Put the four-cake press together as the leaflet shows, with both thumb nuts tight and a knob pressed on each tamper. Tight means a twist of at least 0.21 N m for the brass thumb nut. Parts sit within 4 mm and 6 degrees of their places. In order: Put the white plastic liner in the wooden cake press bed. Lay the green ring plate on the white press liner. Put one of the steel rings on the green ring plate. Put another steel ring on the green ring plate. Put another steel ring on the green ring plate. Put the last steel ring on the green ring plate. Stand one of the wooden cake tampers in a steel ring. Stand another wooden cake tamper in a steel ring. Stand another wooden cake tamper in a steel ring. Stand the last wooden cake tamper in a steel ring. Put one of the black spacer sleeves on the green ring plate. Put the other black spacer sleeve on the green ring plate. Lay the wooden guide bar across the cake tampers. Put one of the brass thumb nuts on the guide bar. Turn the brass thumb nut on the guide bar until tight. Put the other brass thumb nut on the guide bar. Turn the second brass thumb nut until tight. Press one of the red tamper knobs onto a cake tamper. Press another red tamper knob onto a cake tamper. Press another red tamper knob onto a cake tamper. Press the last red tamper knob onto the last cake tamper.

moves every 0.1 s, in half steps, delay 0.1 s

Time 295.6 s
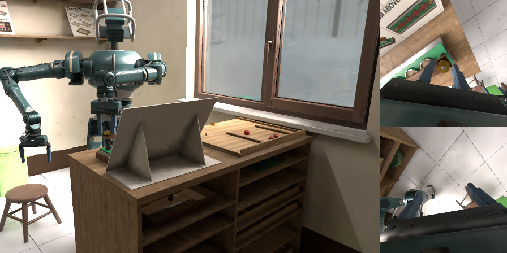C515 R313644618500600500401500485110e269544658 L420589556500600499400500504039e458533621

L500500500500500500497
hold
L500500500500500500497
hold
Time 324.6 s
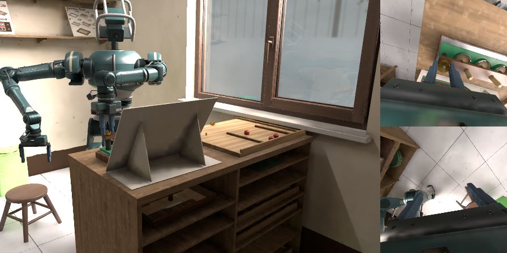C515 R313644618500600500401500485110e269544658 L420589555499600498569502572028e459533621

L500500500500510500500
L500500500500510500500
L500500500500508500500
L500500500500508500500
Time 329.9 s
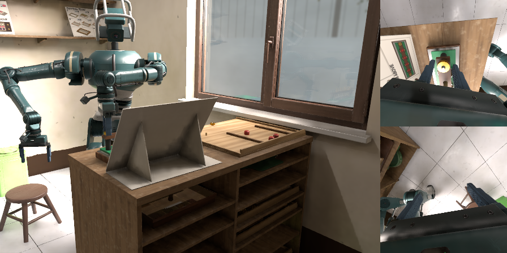C515 R313644618500600500401500485110e269544658 L420589556500600499447501585042e459533621

L500500500500438500500
L500500500500438500500
L500500500500438500500
L500500500501438501500
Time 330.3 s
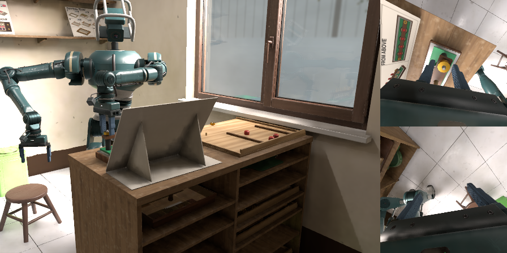C515 R313644618500600500401500485110e269544658 L420589556500600499417501556042e459533621

L500500500500438500500
L501500499500438500500
L500500500500444500500
L500500500500466500500
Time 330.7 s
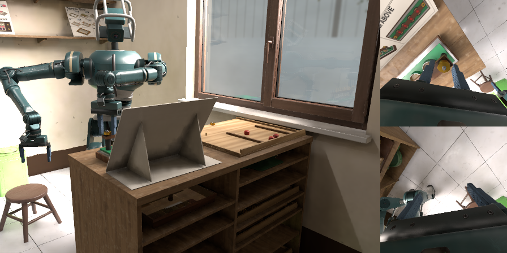C515 R313644618500600500401500485110e269544658 L420589556500600500400500509042e458533621

hold
L500500500
hold
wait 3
L500500500500500500497
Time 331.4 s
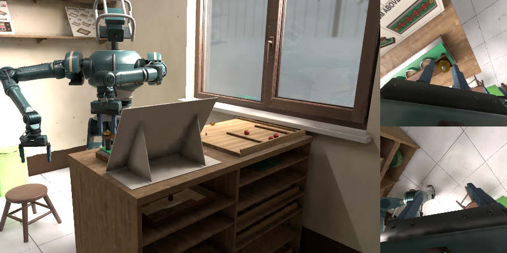C515 R313644618500600500401500485110e269544658 L420589556500600500400500504042e458533621

hold
L500500500500500500497
hold
L500500500500500500497
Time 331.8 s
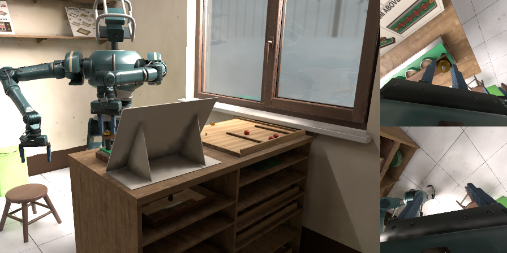C515 R313644618500600500401500485110e269544658 L420589556500600500400500504037e458533621

hold
L500500500500500500497
hold
L500500500500500500497
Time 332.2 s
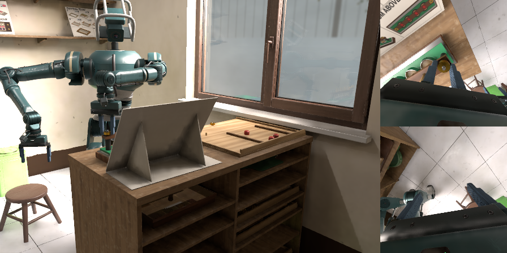C515 R313644618500600500401500485110e269544658 L420589556500600500400500504031e458533621

hold
L500500500500500500497
hold
L500500500500500500497
hold
hold
L500500500500500500497
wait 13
L500500500500508500500
L500500500500536500500
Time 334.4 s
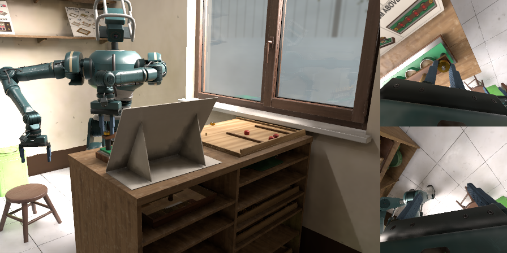C515 R313644618500600500401500485110e269544658 L420589556500600499400500506028e458533621

L500500500500566500500
L500500500500576500500
L500500500500558500500
L500500500500538500500
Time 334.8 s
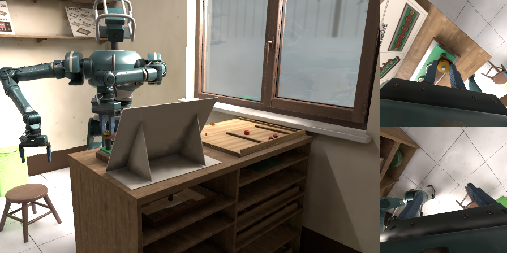C515 R313644618500600500401500485110e269544658 L420589556500600499413500549030e458533621

L500500500500528500500
L500500500500528500506
L500500500500528500500
L500500500500526500500
